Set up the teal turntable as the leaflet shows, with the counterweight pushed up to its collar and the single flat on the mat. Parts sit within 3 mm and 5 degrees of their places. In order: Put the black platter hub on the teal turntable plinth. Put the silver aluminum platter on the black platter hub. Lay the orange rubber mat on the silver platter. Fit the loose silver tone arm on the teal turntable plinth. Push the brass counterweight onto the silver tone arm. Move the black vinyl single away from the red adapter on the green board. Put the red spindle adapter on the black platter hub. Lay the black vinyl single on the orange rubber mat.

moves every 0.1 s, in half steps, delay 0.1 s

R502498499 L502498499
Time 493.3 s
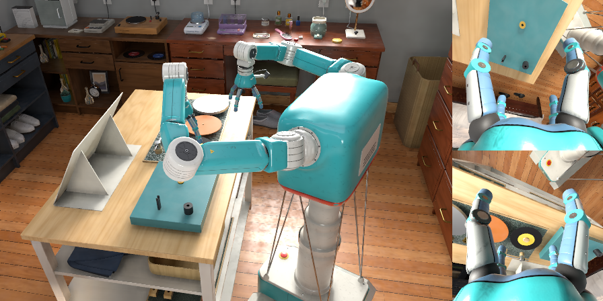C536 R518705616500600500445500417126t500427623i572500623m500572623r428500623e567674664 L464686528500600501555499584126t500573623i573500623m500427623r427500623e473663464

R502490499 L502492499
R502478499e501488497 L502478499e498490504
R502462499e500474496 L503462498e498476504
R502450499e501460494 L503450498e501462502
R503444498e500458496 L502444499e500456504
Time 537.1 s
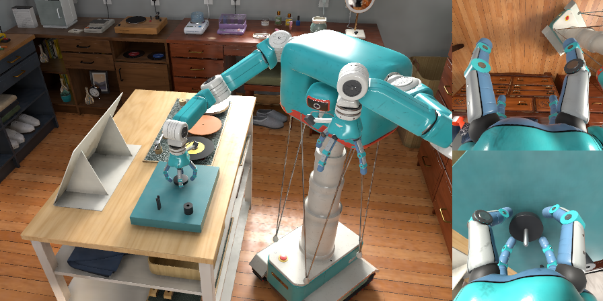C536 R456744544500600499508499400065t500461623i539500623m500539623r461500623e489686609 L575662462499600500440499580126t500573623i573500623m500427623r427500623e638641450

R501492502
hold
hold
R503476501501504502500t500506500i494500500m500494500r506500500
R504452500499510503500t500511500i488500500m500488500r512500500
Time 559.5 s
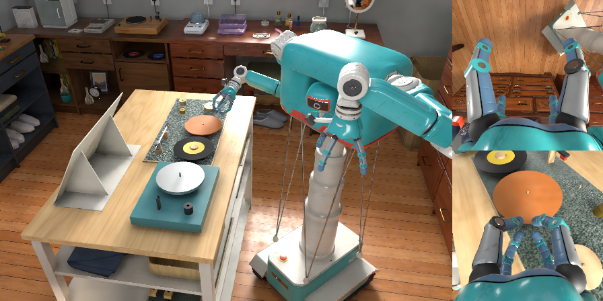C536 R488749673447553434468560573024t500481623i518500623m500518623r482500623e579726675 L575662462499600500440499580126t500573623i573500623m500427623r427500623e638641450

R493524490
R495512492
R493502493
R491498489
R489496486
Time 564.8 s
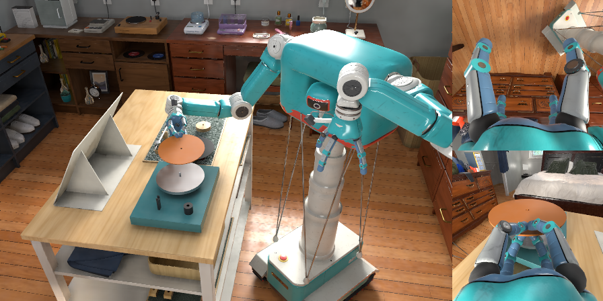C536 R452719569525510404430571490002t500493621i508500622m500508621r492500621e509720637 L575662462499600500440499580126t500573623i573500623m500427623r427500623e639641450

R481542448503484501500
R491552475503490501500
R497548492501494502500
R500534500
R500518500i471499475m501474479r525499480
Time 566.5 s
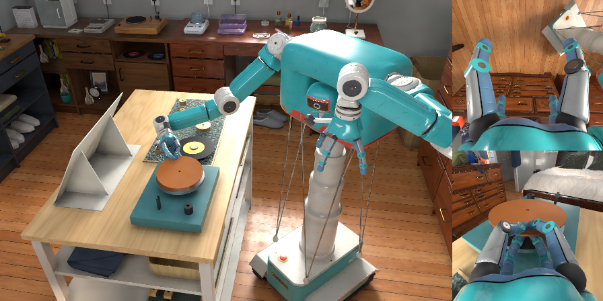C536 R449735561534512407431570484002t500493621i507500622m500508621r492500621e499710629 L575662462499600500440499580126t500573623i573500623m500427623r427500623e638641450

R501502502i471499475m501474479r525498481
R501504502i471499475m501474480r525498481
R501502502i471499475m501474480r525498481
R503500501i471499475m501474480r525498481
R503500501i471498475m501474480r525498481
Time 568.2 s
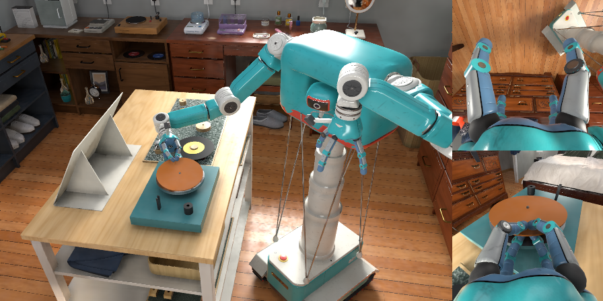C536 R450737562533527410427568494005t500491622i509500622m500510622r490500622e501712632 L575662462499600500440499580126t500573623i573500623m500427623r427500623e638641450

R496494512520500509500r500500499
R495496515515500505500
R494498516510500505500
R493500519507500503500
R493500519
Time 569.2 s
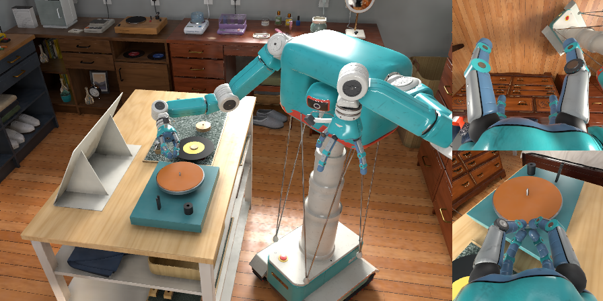C536 R446736571531544415423563505012t500487623i513500623m500513622r487500622e499711638 L575662462499600500440499580126t500573623i573500623m500427623r427500623e638641450

hold
Rt500499500i501500500
R500488504502498503500t500491500i509500500m500509500r491500500 L493498500500498504500
R498474508505496508500t500483500i517500500m500517500r483500500 L478500495501492513500e508490502
R496464512510494512500t500483500i518500500m500518500r482500500 L462502489502486522500e517482504
R496460512513492516500 L450502485502482532500e521486503
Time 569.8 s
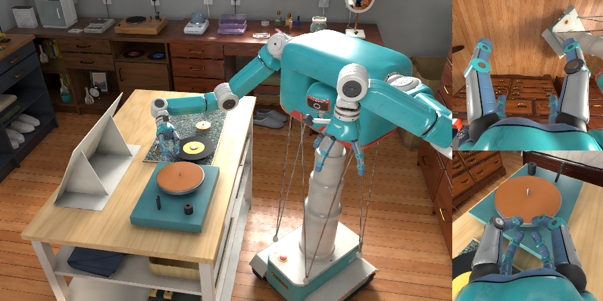C536 R445733572531547417420560505036t500475623i524500623m500524623r476500623e498710639 L571663461493600501437495577126t500573623i573500623m500427623r427500623e640639451

R496460512516490521500 L434504483503478541500e514502500
R497464509520488523500 L420506480504474547500e507524496
R498468508522486524500 L412508478505470552500e498536494
R498468508521484525500 L408510476506468553500e498542494
R498468511520484523500 L410510475506470553500
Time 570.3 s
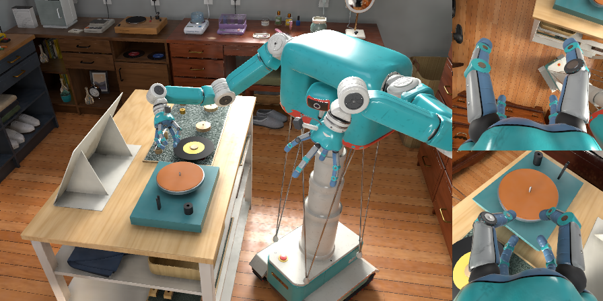C536 R444725575527567431409542505053t500467623i533500623m500533623r467500623e493705641 L549665455453588497428464560126t500573623i573500623m500427623r427500623e641645450

R499470510520486523500 L415508476505474549500
R500472507519486521500 L428506480504478543500
R500474507516488518500 L441506483503480534500
R500478507513490516500 L459502488502484525500
R500484504509492511500e491484508 L472500494500490519500
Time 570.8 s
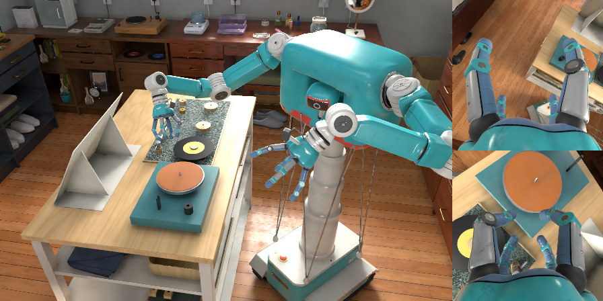C536 R443719577520582446403523498053t500467623i533500623m500533623r467500623e490699642 L529668449425565487437435542126t500573623i573500623m500427623r427500623e637654449

R499488503507496507500e491486508 L486500500500494512500
L496498500
hold
hold
hold
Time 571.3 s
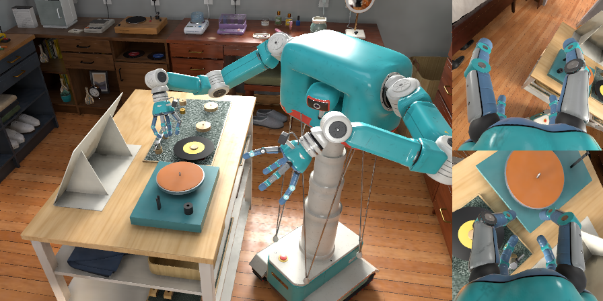C536 R443717578518585450402518496053t500467623i533500623m500533623r467500623e489698643 L526668449421560485440431540126t500573623i573500623m500427623r427500623e636656449

hold
hold
L503492501
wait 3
B500500503
B500500514
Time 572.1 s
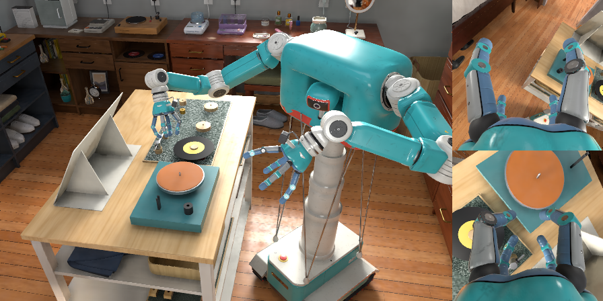C536 R443717578518585450402519496053t500467623i533500623m500533623r467500623e489698643 L526668448421560485440431540126t500573623i573500623m500427623r427500623e636656449

B501500530
L506496501 B502501544
R502496496 L506498498 B502502554
B502504563
B503506569
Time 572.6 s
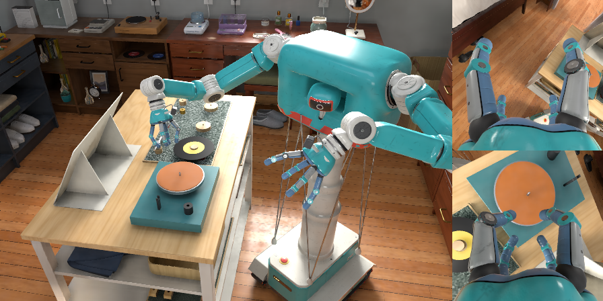C536 R445717555525585453403519482053t500467623i533500623m500533623r467500623e479698623 L546667439425560473434431531126t500573623i573500623m500427623r427500623e659656458

B503508568
L502498499 B503510564
R500498500 B502513558
B501515547
R499498503 L498496501 B500518536
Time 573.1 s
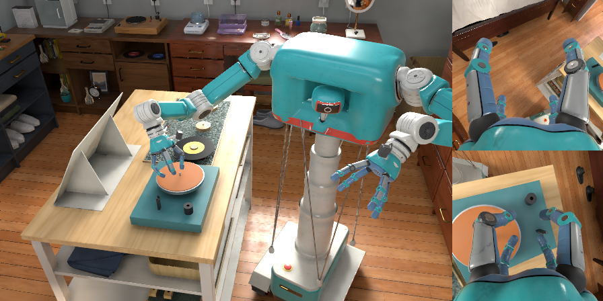C536 R456717512537585462412519456053t500467623i533500623m500533623r467500623e471698591 L585667429435560454429431512126t500573623i573500623m500427623r427500623e686656475

B499519525
R499496503 L498498501 B497521513
L499496503
R502494506
hold
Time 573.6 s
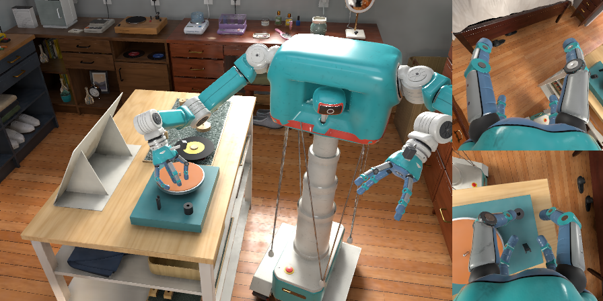C536 R459717507538585463414518453053t500467623i533500623m500533623r467500623e470698585 L591667428437560451428431509126t500573623i573500623m500427623r427500623e689656478

hold
L500496504
L502494506
hold
hold
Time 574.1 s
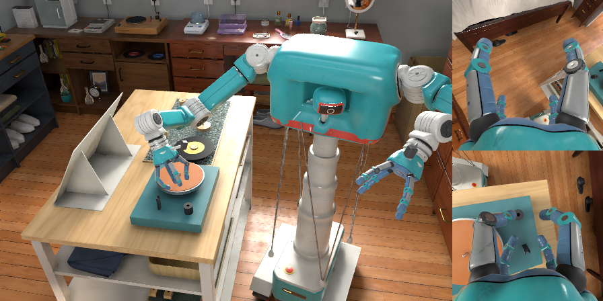C536 R459717506538585464414518452053t500467623i533500623m500533623r467500623e470698585 L591667428437560451428431508126t500573623i573500623m500427623r427500623e690656478

hold
R494498520498494504500e490496521 B500500500
R487498542498488508500e481494544
R477504560499482513500e478494557
R473502580496474517500e473488572
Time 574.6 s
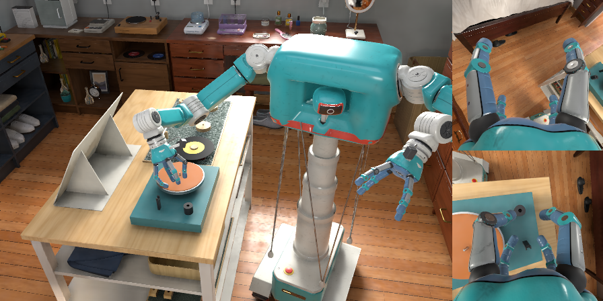C536 R455718512536587466417513445053t500467623i533500623m500533623r467500623e466697592 L590668426437560451428431508126t500573623i573500623m500427623r427500623e689655477

R468500594494464523500e470480586
R462506603494456528500
R461506609497450528500e479468600
R464504614497448528500e483460602
R465504615499446527500e492462598
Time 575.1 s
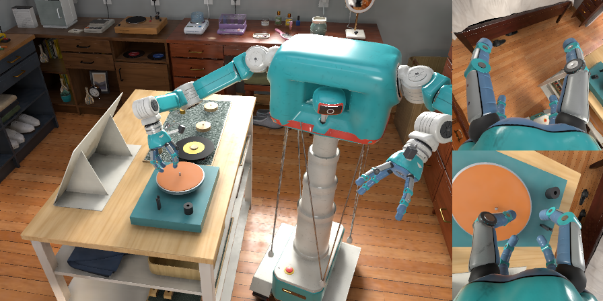C536 R446720538527593474442494419053t500467623i533500623m500533623r467500623e460689619 L591668427437560451428431508126t500573623i573500623m500427623r427500623e690656478

R462508615499444524500e501468590
R461506613501444523500e508468586
R464504614502444525500
R465504615504444524500
R466506617506444520500
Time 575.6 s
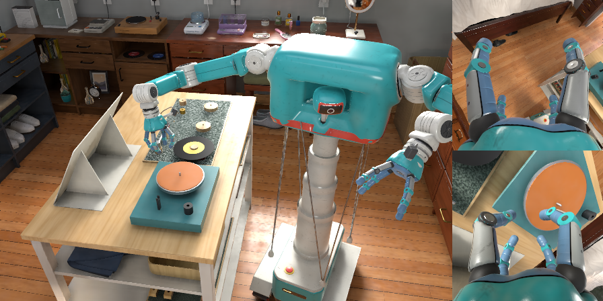C536 R435722573514598486499486401053t500467623i533500623m500533623r467500623e462680643 L591667428437560451428431508126t500573623i573500623m500427623r427500623e690655478

R465506615508444519500
R465506611509444518500
R470510601510446515500
R474516586509452513500
R482532557507466510500
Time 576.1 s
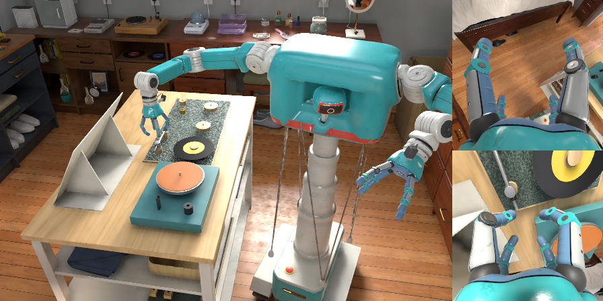C536 R426726601503600497548496412053t500467623i533500623m500533623r467500623e470674659 L591667428437560451428431508126t500573623i573500623m500427623r427500623e690656478

R489546531504478507500
R497540514504486502500
R502526506
R501510502501498502500
R500502500
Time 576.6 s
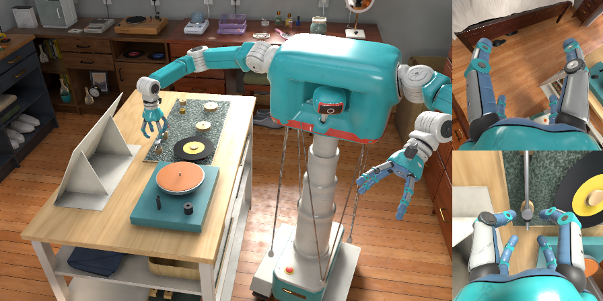C536 R424735606500600500558500419053t500467623i533500623m500533623r467500623e471677661 L591667428437560451428431508126t500573623i573500623m500427623r427500623e690656478

hold
hold
R499510503
R500524504
R500538504500498500500
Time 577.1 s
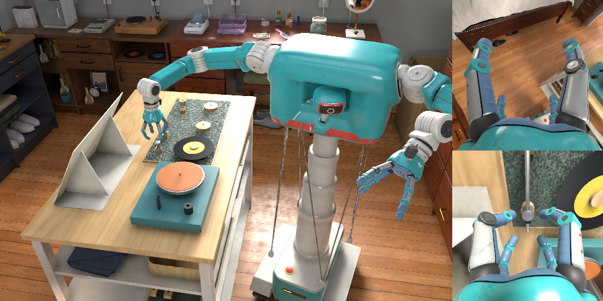C536 R424737606500600500558501419053t500467623i533500623m500533623r467500623e471678660 L591667428437560451428431508126t500573623i573500623m500427623r427500623e690655478

R498544501
R500540500
R501530502
R501520502
R500512500
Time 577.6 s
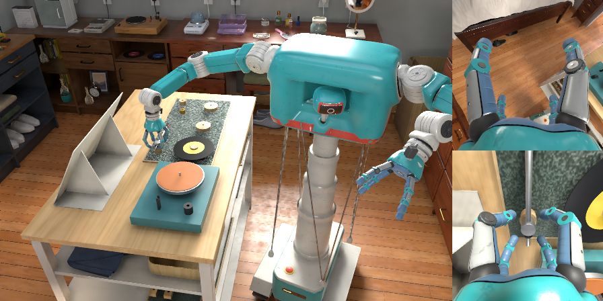C536 R424748606500600501559501419053t500467623i533500623m500533623r467500623e472683659 L591667428437560451428431508126t500573623i573500623m500427623r427500623e690655478

R500504500
R501500502
hold
hold
hold
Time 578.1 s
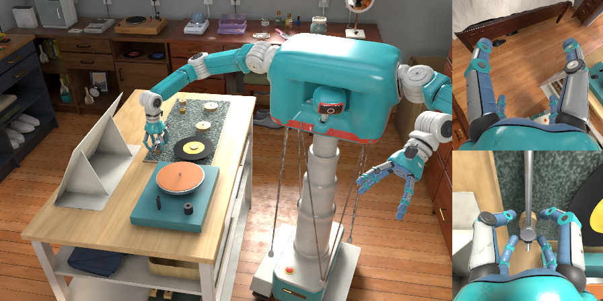C536 R424749606500600501559501419053t500467623i533500623m500533623r467500623e472683659 L591667428437560451428431508126t500573623i573500623m500427623r427500623e690655478

hold
Rt500505500i496500500m500495500r505500500
hold
Rt500505500i496500500
Rt500505500i496500500m500495500r505500500
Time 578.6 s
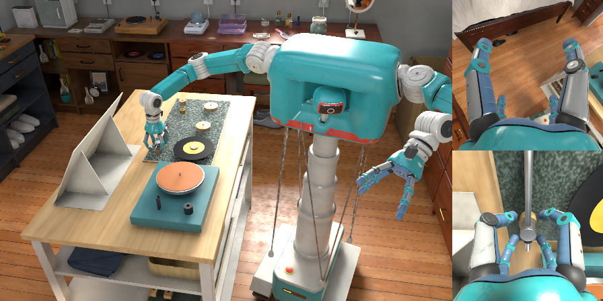C536 R424749606500600501559501419045t500471623i530500623m500530623r470500623e472683659 L591667428437560451428431508126t500573623i573500623m500427623r427500623e690655478

Rt500505500i496500500m500495500r505500500
Rt500505500i496500500
Rt500505500i496500500m500495500r505500500
Rt500505500i496500500m500495500r505500500
Rt500505500i496500500m500495500r505500500
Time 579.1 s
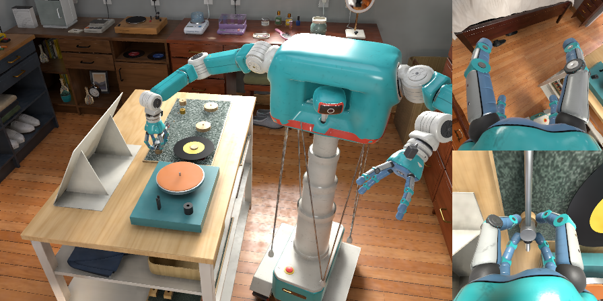C536 R424749606500600501559501419030t500479623i525500623m500523623r477500623e472683659 L591667428437560451428431508126t500573623i573500623m500427623r427500623e690655478

Rt500505500i496500500m500495500r505500500
Rt500505500i496500500m500495500r505500500
Rt500505500i496500500m500495500r505500500
Rt500501500i496500500m500499500r505500500
Rt500500499i496500500r505500500
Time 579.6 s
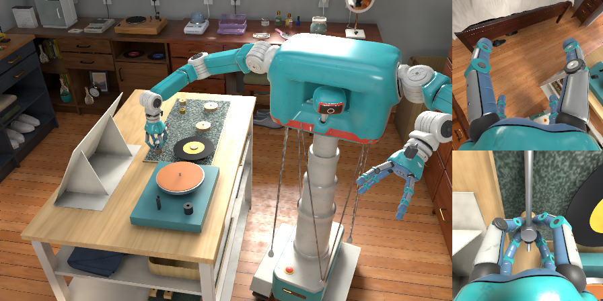C536 R424749606500600501559501419021t500484624i519500623m500519624r484500623e472683659 L591667428437560451428431508126t500573623i573500623m500427623r427500623e690655478

R500494500i495500500m500500499r501500500
R500486500t500511495i488500494m500485493r513500493
R500476500t500520490i476500486m500473485r525500484
R500464500t500520489i475500484m500473484r526500483
R501448497500498500500t500518490i477500485m500475485r523500485
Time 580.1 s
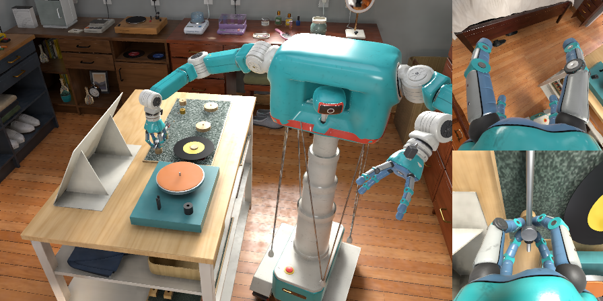C536 R424746606500600501559501419018t500486623i517500623m500517623r486500623e472681660 L591667428437560451428431508126t500573623i573500623m500427623r427500623e690655478

R503434498499494498500t500518489i475500484m500473484r524500484
R507420493500488500500t500520487i473500481m500470481r527500481
R511408481500482500500t500522486i470500479m500468478r529500478
R522420453500472500500t500523485i469500477m500467476r531500477
R536454415500462500500r530500477
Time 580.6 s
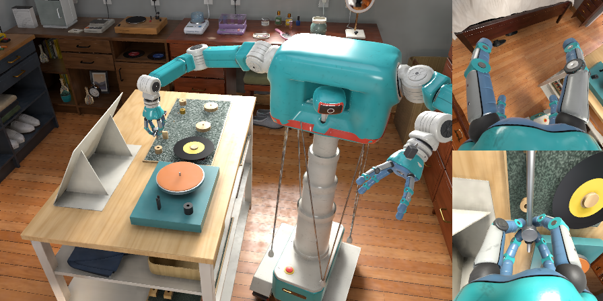C536 R427725600499600500570500429017t500487623i517500622m500517623r487500622e469671660 L591667428437560451428431508126t500573623i573500623m500427623r427500623e690655478

R544478391500456500500
R546486384500454500500e459500426
R549488387499454498500e463514417
R547490389499454498500e469524415
R547492389500454500500e474532405
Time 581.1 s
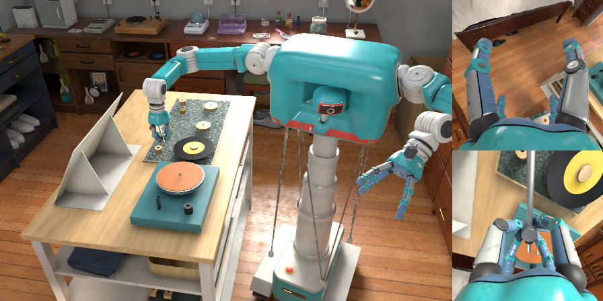C536 R438722573500600501592500460017t500487623i517500622m500517623r487500622e459673639 L591667427437560451428431508126t500573623i573500623m500427623r427500623e690656478

R548490386498454501500t500517490i475500484m500473484r523500485
R546488384497454499500t500516491i477501485m500475485r522501486
R546490387499454498500e489512391
R546490387500454500500i476501485r522501486e496504391
R549488387498454501500t500518490i475501484m500473484r523501485e505506390
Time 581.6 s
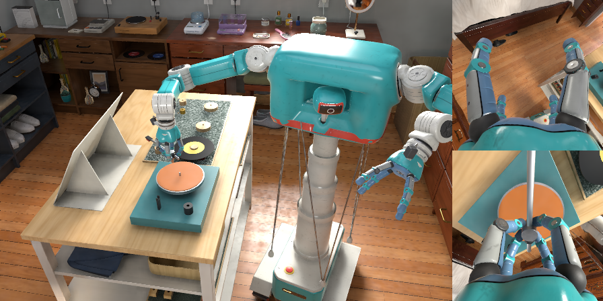C536 R451721542500600501600500503018t500486623i517500622m500517623r486500622e456678610 L591668428437560451428431508126t500573623i573500623m500427623r427500623e690656478

R550488386498456501500t500516491i476501485m501475485r522501486e511494388
R550488386500456500500t500519489i473501483m501472483r525501484e519486385
R545492392497456499500t500521487i471501480m501469480r528501481
R537504407497460499500t500523485i468501476m501467476r530501477
R524524434498470501500i468501476r530501477
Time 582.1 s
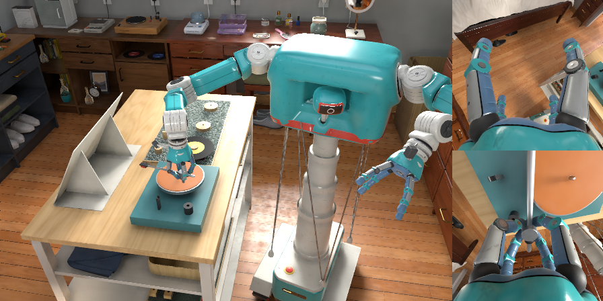C536 R465720509500600500588500547017t500487623i517500622m500517623r487500622e462677580 L591668427437560451428431508126t500573623i573500623m500427623r427500623e690656478

R512544464498480501500i468501477m501467477r530501478
R503548486500488500500i468501477m501467477r530501478
R501536497500494500500t500520488i471501480m501470480r527501481
R501522502498496501500t500516491i476501485m501475486r521501487
Ri476501485m501475485r521501486
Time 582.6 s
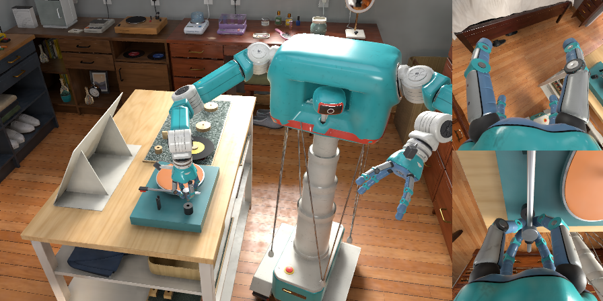C536 R466730503500600500582500557017t500487623i517500622m500517623r487500622e465681576 L591667427437560451428431508126t500573623i573500623m500427623r427500623e690656478

Ri476501485m501475485r522501486
Ri476501485m501475485r522501486
Ri476501485m501475485r522501486
R500498500i476501485m501475485r522501486
R500502500500500504500i476501485m501475486r522501487
R500504500502500506500i476501485m501475486r522501487
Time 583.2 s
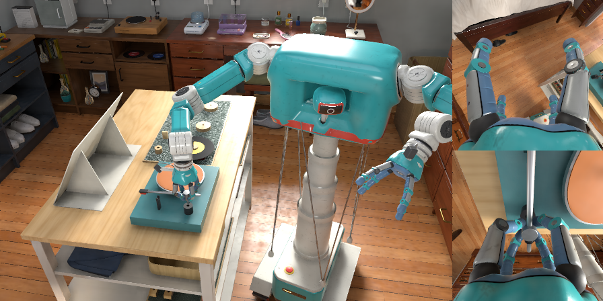C536 R466731503499600500582500557018t500487623i517500622m500517623r487500622e466681576 L591668427437560451428431508126t500573623i573500623m500427623r427500623e690656478

R501504497502500506500i476502485m501475485r522502486
R501504497500498504500i476502485m501475485r522502486
R500504500i476502485m501475485r522502486
R499502503i476502485m501475485r522502486
R501502502i476502485m501475485r522502486
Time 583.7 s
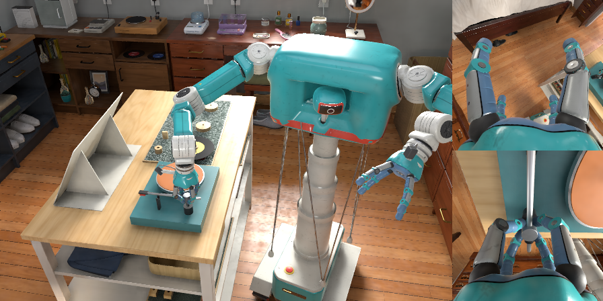C536 R466734503496600501581503558018t500487623i517500622m500517623r486500622e466682575 L591668427437560451428431508126t500573623i573500623m500427623r427500623e690656478

R501504502i476502484m501475485r522502486
R501508502i476502484m501475485r522502486
R501508502i476502484m501475485r522502486
R501506502i476502485m502475485r522502486
R501506502i476502485m502475485r522502486
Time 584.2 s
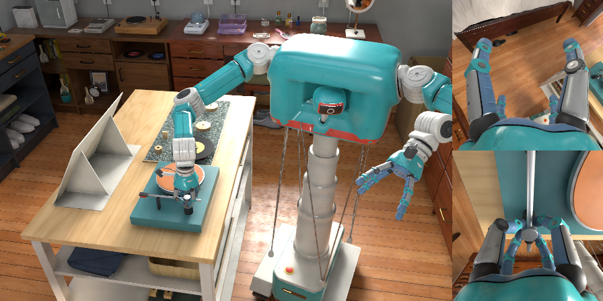C536 R466736503496600501581503558018t500487623i517500622m500517623r486500622e467683575 L591668427437560451428431508126t500573623i573500623m500427623r427500623e690656478

R501508502i476502485m502475485r522502486
R499508503i476502484m502475485r522502486
R499504503i476502484m502475485r522502486
R501502502i476502484m502475485r522502486
R501502502i476502484m502475485r522502486
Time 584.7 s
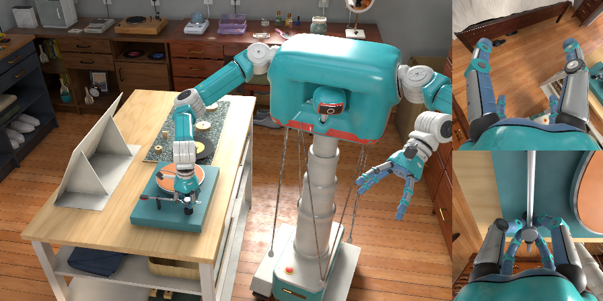C536 R466739503496600501581503558018t500487623i517500622m500517623r487500622e467684575 L591667427437560451428431508126t500573623i573500623m500427623r427500623e690656478

Ri474502483m502473484r523502485
R501496502t500519488i471502480m502470481r526502482
Ri471502480m502471481r526502482
Ri471502480m502471481r526502482
Ri471502481m502471481r526502483
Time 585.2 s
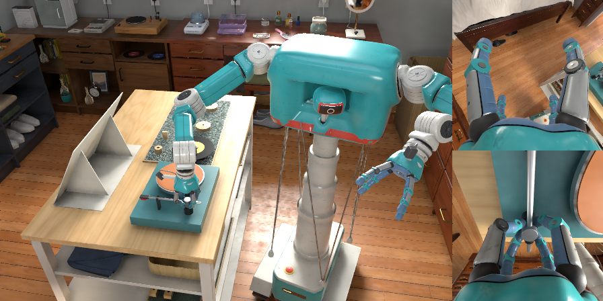C536 R466739503496600501581503558017t500487623i517500622m500517623r487500622e467684575 L591668427437560451428431508126t500573623i573500623m500427623r427500623e690656478

Rt501519489i471502481m502471481r526502483
Ri471502481m502471481r526503483
Rt500510495i484501492m501484492r514501492
Rt500500499i499500500m500499500r501500500
Rt500499500i501500500m500501500r499500500
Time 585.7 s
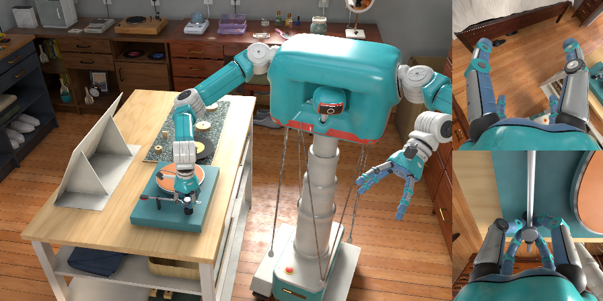C536 R466738503496600501581503558019t500486623i518500623m500518623r486500622e467684575 L591667427437560451428431508126t500573623i573500623m500427623r427500623e690656478

Rt500498500i502500500m500502500r498500500
Rt500497499i503500499m500503499r497500499
R501498502t500490500i508500500m500507500r491500500
Rt500483500i516500500m500516500r483500500
Ri512500501m500512501r485500501
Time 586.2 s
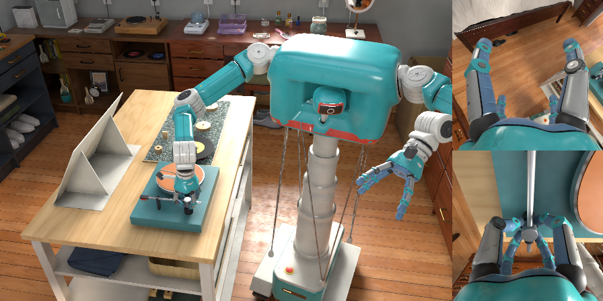C536 R466739503496600501581503558032t500478623i524500622m500523623r480500622e467684575 L591668427437560451428431508126t500573623i573500623m500427623r427500623e690656478

Rt500492500i506500500m500507500
hold
hold
hold
hold
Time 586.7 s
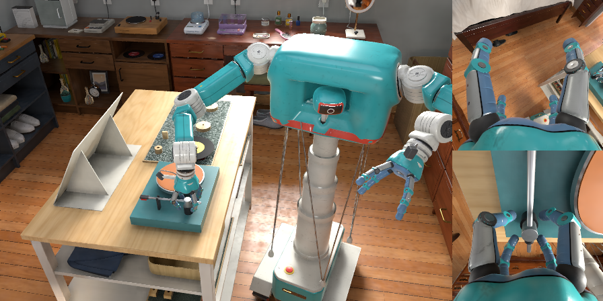C536 R466739503496600501581503558052t500467623i532500623m500533623r468500623e467684575 L591667427437560451428431508126t500573623i573500623m500427623r427500623e690656478

hold
R501476502501504502500t500498500i502500500m500502500r498500500
R499452503502508503500
R500432507502512503500
R496424517503516505500
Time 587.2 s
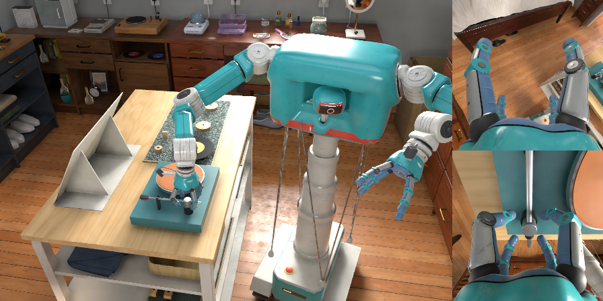C536 R466732503494600502584504555055t500466623i534500623m500534623r466500623e466681575 L591668427437560451428431508126t500573623i573500623m500427623r427500623e690656478

R474434541503522505500
R453452566503526505500
R443474589502528506500
R444494601503530508500
R448504607503530508500
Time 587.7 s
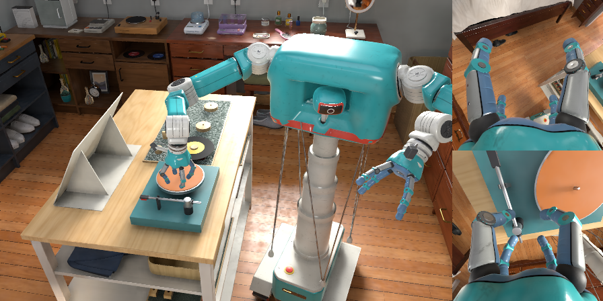C536 R454720522489599507594509532056t500465623i534500623m500535623r466500623e458676591 L591667427437560451428431508126t500573623i573500623m500427623r427500623e690656478

R451506608503530508500 L501498502
R455504610501532509500
R458502615501534509500
R462504618501534509500
R465504618500532512500
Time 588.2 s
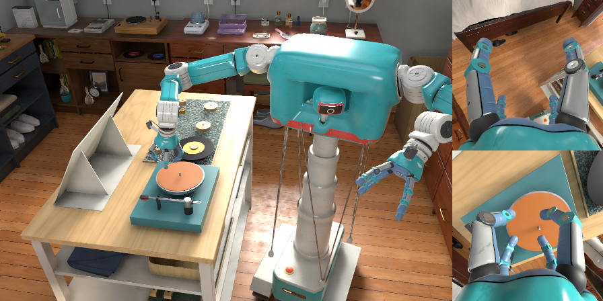C536 R442722550484598511599516505056t500465623i534500623m500535623r466500623e454670619 L591668427437560451428431508126t500573623i573500623m500427623r427500623e690656478

R470502619500534512500
R476500621500534512500
R478502621499534513500
R480502620499534513500
R488502617500536514500
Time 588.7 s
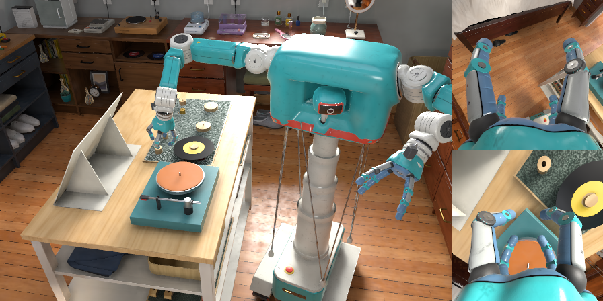C536 R434724583477596517593527474056t500465623i534500623m500535623r466500623e460644642 L591668428437560451428431508126t500573623i573500623m500427623r427500623e690656478

R494502616498536516500e546342475
R496504619496534517500
R497502621496536517500
R503502622496536517500
R510502622496536519500
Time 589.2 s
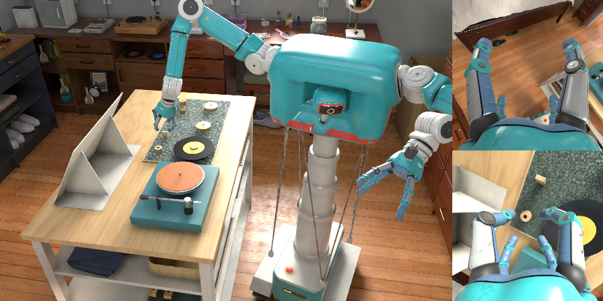C536 R433726615469592524573539444056t500465623i534500623m500535623r466500623e471614635 L591668427437560451428431508126t500573623i573500623m500427623r427500623e690656478

R520502618495534522500
R526504617495534522500
R527504616495534522500
R528504613497534525500
R535506613497534528500
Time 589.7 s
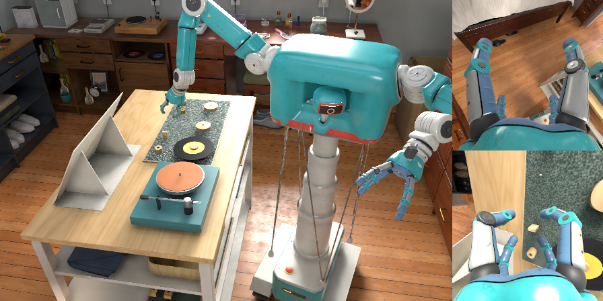C536 R438727648460586531543548423056t500465623i534500623m500535623r466500623e475611640 L591668428437560451428431508126t500573623i573500623m500427623r427500623e690656478

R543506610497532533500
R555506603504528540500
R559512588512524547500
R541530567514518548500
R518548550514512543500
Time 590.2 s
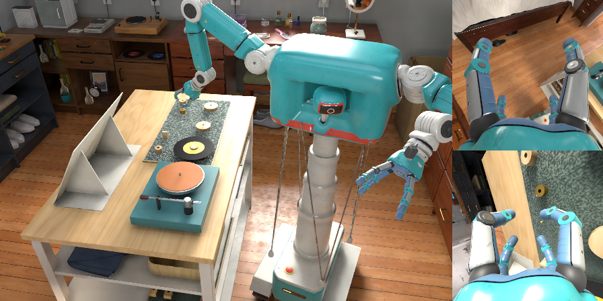C536 R451730675441566546502559419056t500465623i534500623m500535623r466500623e468627648 L591668428437560451428431508126t500573623i573500623m500427623r427500623e690656478

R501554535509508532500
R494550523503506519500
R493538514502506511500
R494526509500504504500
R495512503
